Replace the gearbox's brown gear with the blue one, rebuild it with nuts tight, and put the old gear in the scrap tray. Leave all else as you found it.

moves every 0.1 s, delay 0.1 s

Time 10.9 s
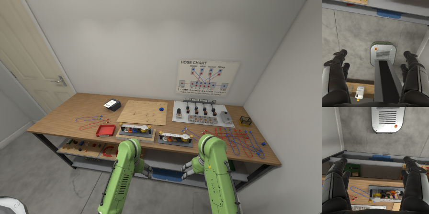C540 R545657307500600500400500504126t518426647i518574647m482574647r482426647e549621235 L467672314500600500600500496126t518574647i518426647m482426647r482574647e449631243

R500500499 L500500499
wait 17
R500499500500501500500 L500499500t500499500i500501500m500501500r500499500
R499500503500507500500t500506500i500494500m500494500r500506500 L501496504500503500500t500494500i500506500m500506500r500494500
R497501508500516500500t500512500i500489500m500489500r500511500 L501492510500506500500t500488500i500512500m500512500r500488500
R495501516500528500500t500511500i500489500m500489500r500511500 L502486520500510500500t500489500i500512500m500512500r500488500
R494502523500540500500t500509499i500490499m500490499r500511499 L504480529500515500500t500491500i500511500m500511500r500489500
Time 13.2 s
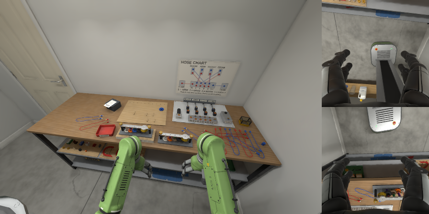C540 R544657310500600500402500521115t518435647i518565647m482565647r482435647e548622238 L467670318500600500599500490114t518565647i518435647m482435647r482565647e450630245

R493503527500547500500t500506500i500489500m500489500r500511500 L506476535500519500500t500494500i500511500m500511500r500489500
R492503528501549500500t500505500i500489500m500489500r500511500 L506474538501521500500t500495500i500511500m500511500r500489500
R492502527501550500500t500506500i500488500m500488500r500512500 L505474536501520500500t500495500i500511500m500511500r500489500
R492502526501550500500t500507500i500489498m500489498r500511498 L504477531501517500500t500493499i500511497m500511497r500489497
R492502526501550500500t500508500i500489494m500489494r500511494 L503482521501512500500t500492500i500511493m500511493r500489493
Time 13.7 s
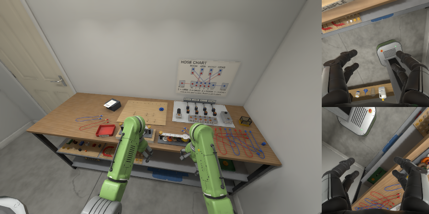C540 R540659325500600499456501590088t518445647i518549647m482549647r482451647e547624252 L470657336500600499590500456087t518555647i518451647m482451647r482549647e454619263

R492502526501549500500t500508500i500488488m500488488r500512487 L502489512501508500500t500491500i500512488m500512488r500488488
R492501525502547500500t500508498i500487486m500487486r500512486 L501495505t500491498i500512487m500512487r500488487
R493501523502544500500t500509495i500489490m500489490r500511490 Lt500491494i500511490m500511490r500489490
R495501517501534501500t500509491i500497495m500497495r500504495 Lt500491491i500504495m500504495r500496495
R497501511501522501500t500510487i500497498m500497498r500503498 Lt500490487i500503498m500503498r500497498
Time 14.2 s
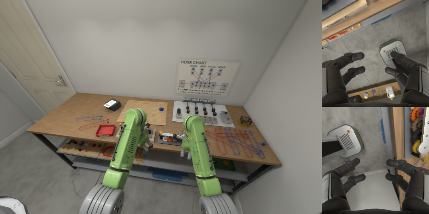C540 R537661339501600499541501591055t518459643i518530632m482530632r482470631e545625267 L471653342500600500585500447054t518540643i518470631m482470631r482530631e455614270

R498500504501510500500t500511488i500497499m500497499r500503499 Lt500489490i500503500m500503500r500497500
R499499500t500509493r500503500 Lt500491493i500503500m500503500r500497500
Rt500504501i500495499m500495499r500505499 Lt500497502i500505499m500505499r500495499
Rt500506502i500483493m500483493r500517493 Lt500494500i500517492m500517492r500483492
Rt500496500i500500501m500500501r500500501 Lt500503499i500499500m500499500r500501500
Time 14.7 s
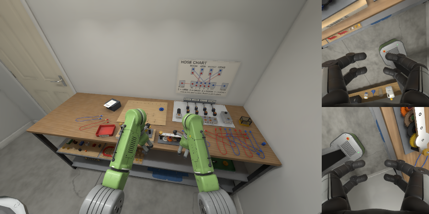C540 R536661341500600500553500585038t518472633i518525630m482525630r482475630e545626270 L471653342500600500585500447037t518528633i518475630m482475630r482525630e455614270

Rt500501498i500504502m500504502r500496502 Lt500499497i500496502m500496502r500504502
Li500491504m500491504r500509504
R500499498i500504501m500504501
Rt500501499
hold
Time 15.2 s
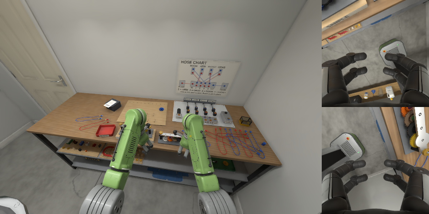C540 R536661341500600500553500585037t518473631i518526631m482526631r482474631e545626269 L471653342500600500585500447036t518527630i518474631m482474631r482526631e455614270

hold
hold
B503500499
B510498496
B521496492
B531495488
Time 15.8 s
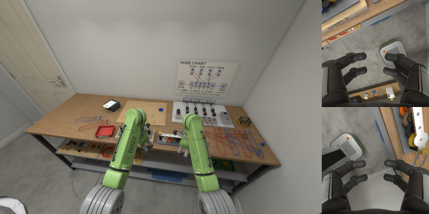C540 R536660342500600500553500585037t518473630i518526631m482526631r482474631e545626271 L471653343500600501585501447037t518527630i518474631m482474631r482526631e456614271

L502501505499500500500 B539493485
L501502505 B545492483
B549491482
B549491481
B546492482
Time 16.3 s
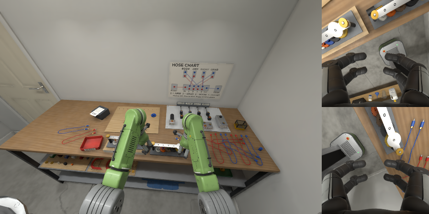C540 R536661341500600500553500585037t518473630i518526631m482526631r482474631e544626267 L471654342500600500585500447037t518527630i518474631m482474631r482526631e454614266

B541493484
B534494487
B525495490
B515497494
hold
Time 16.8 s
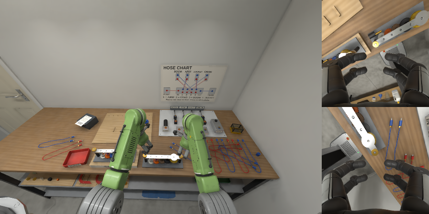C541 R536661340500600500553500585037t518473630i518526631m482526631r482474631e544626267 L471653341500600500585500447037t518526630i518474631m482474631r482526631e454613267

hold
hold
hold
hold
hold
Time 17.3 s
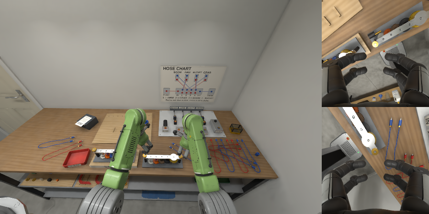C540 R536661341500600500553500585037t518473630i518526631m482526631r482474631e545626271 L471653342500600500585500447037t518526630i518474631m482474631r482526631e456614271

hold
hold
hold
hold
R500501498 L500501498
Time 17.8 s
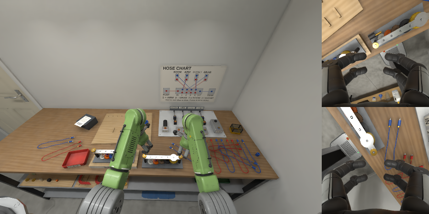C540 R536661341500600500553500585037t518473630i518526631m482526631r482474631e545626269 L471653342500600500585500447037t518526630i518474631m482474631r482526631e455614269

R500507500e500507502 L500507500e500507502
R500515501e500515502 L500515500e500515501
R500522500e500522501 L500521500e500521501
R500523499e500524500 L500523499e500523501
R500520498e500522500 L500521499e500522501
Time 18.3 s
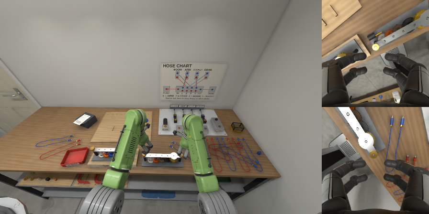C540 R536662341500600500553500585037t518473630i518526631m482526631r482474631e545625269 L471654342500600500585500447037t518526630i518474631m482474631r482526631e455613270

R500514498e500516501 L500515498e500518501
R500507499e500508501 L500506498e500509501
hold
L500500499
hold
